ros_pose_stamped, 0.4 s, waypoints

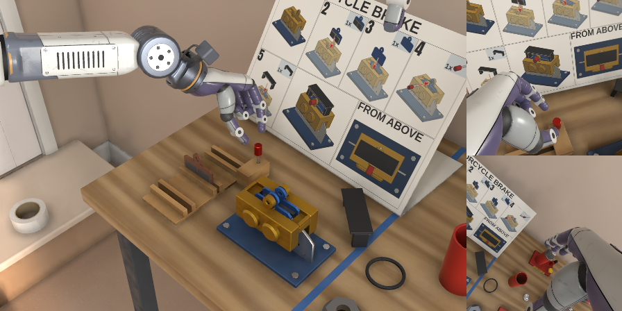R 622 -66 1319, 0 0 -100, 100 0 0, 96, tips 15 -12 123, 21 106 124, 4 106 125, -13 107 122, -28 104 102. L 710 230 954, 0 -50 -87, -100 0 0, 16, tips 15 -25 125, 15 -68 126, 6 -43 74, -10 -40 66, -22 -39 60. Camera 131 -275 1554, 55 52 -65, 68 -74 -2
right_pose: {position: {x: 0.6219, y: -0.0659, z: 1.3189}, orientation: {x: -0.707, y: -0.707, z: 0.000, w: 0.000}}
right_gripper: {position: 0.0960}
right_thumb: {thumb_x: 0.0149, thumb_y: -0.0119, thumb_z: 0.1231}
right_index: {index_x: 0.0211, index_y: 0.1056, index_z: 0.1242}
right_middle: {middle_x: 0.0039, middle_y: 0.1062, middle_z: 0.1253}
right_ring: {ring_x: -0.0126, ring_y: 0.1067, ring_z: 0.1216}
right_little: {little_x: -0.0281, little_y: 0.1044, little_z: 0.1022}
left_pose: {position: {x: 0.7099, y: 0.2298, z: 0.9540}, orientation: {x: 0.683, y: -0.683, z: 0.184, w: 0.182}}
left_gripper: {position: 0.0156}
left_thumb: {thumb_x: 0.0152, thumb_y: -0.0253, thumb_z: 0.1246}
left_index: {index_x: 0.0155, index_y: -0.0684, index_z: 0.1257}
left_middle: {middle_x: 0.0063, middle_y: -0.0433, middle_z: 0.0741}
left_ring: {ring_x: -0.0102, ring_y: -0.0404, ring_z: 0.0659}
left_little: {little_x: -0.0216, little_y: -0.0386, little_z: 0.0598}

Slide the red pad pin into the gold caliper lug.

right_pose: {position: {x: 0.6217, y: -0.0655, z: 1.3193}, orientation: {x: -0.707, y: -0.707, z: 0.000, w: 0.000}}
left_pose: {position: {x: 0.7070, y: 0.2175, z: 0.9289}, orientation: {x: 0.683, y: -0.683, z: 0.183, w: 0.181}}
left_gripper: {position: 0.0157}
left_thumb: {thumb_x: 0.0154, thumb_y: -0.0251, thumb_z: 0.1246}
left_index: {index_x: 0.0154, index_y: -0.0686, index_z: 0.1257}
left_middle: {middle_x: 0.0063, middle_y: -0.0431, middle_z: 0.0737}
left_little: {little_x: -0.0215, little_y: -0.0386, little_z: 0.0599}
